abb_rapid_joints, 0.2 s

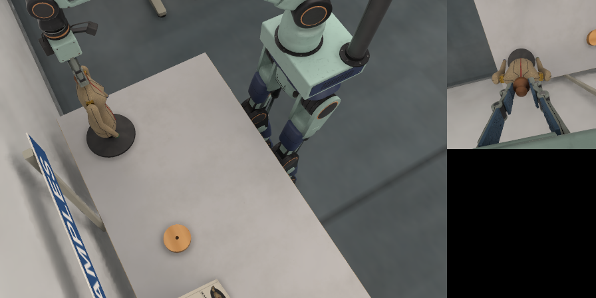R joints 18 53 8 49 -6 78 -14, 667 -168 384, 1 0 -100, -4 100 0, 35. Torso joints 454. Base. Camera 645 615 1344, -21 -36 -91, -88 48 1
MoveAbsJ [18.2,52.6,8.0,49.3,-6.4,77.7,-14.2], vmax, fine, tool0;
g_MoveTo 34.8;
Set_torso [454.2];
Set_base [0.0,0.0,0.0];

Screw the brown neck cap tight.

MoveAbsJ [16.5,52.5,4.2,49.3,-3.6,77.6,3.8], vmax, fine, tool0;
g_MoveTo 0.4;
Set_base [-0.1,-0.1,0.0];
